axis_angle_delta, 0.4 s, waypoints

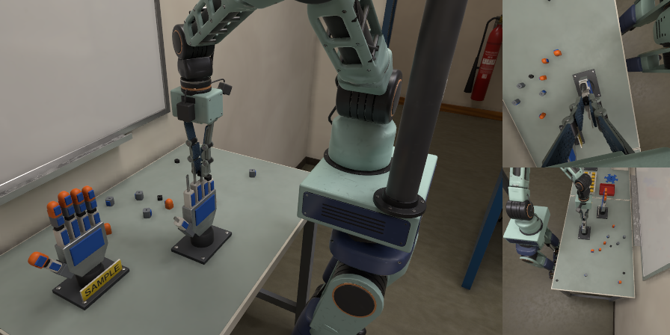R 355 135 220, 0 0 -100, -100 -2 0, 13. Base. Camera -124 759 644, 42 -77 -48, -87 -49 1

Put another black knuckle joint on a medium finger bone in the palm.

position: 0.0 0.0 -1.7; rotation: -0.25 0.64 0.73 0.1; gripper: 3.8
base: 0.0 0.0 0.0
